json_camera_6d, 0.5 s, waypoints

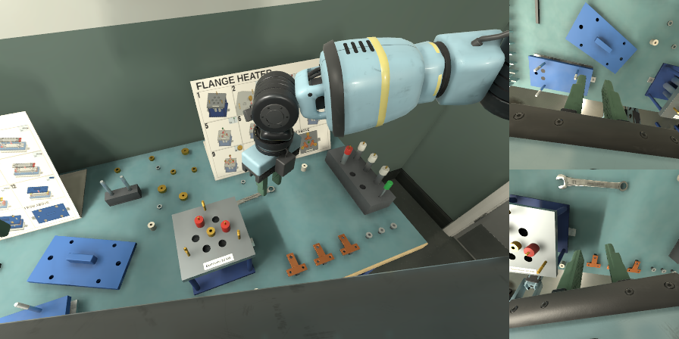R 33 32 523, 0 64 76, 74 -52 43, 34. L -431 101 385, 0 64 77, 94 -26 21, 26. Base. Head -7 50. Camera 612, 0 -64 -77
{"right": {"position": [0.033, 0.032, 0.523], "rotation": [-0.673, -0.563, 0.479, 0.739, -0.517, 0.432], "gripper": 0.034}, "left": {"position": [-0.431, 0.101, 0.385], "rotation": [-0.336, -0.726, 0.599, 0.942, -0.261, 0.212], "gripper": 0.026}, "base": [0.000, 0.000, 0.000], "head": [-0.121, 0.879]}

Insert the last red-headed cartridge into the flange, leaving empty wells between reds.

{"right": {"position": [0.151, -0.030, 0.591], "rotation": [-0.092, -0.765, 0.638, 0.996, -0.076, 0.052], "gripper": 0.034}, "left": {"position": [-0.431, 0.101, 0.386], "rotation": [-0.336, -0.726, 0.599, 0.942, -0.261, 0.212], "gripper": 0.026}, "base": [0.000, 0.000, 0.000], "head": [-0.122, 0.878]}
